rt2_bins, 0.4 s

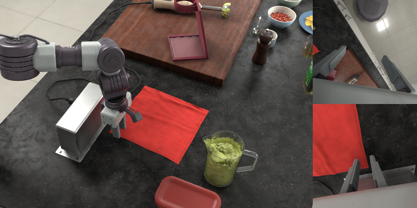R 523 -559 18, 3 -3 -100, -71 -71 0, 28. L 446 -14 317, 0 0 -100, 0 100 0, 104. Camera 325 -1323 1025, 26 62 -74, 93 -36 2

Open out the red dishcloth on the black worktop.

0 129 130 115 128 129 128 202 128 128 128 128 128 128 0
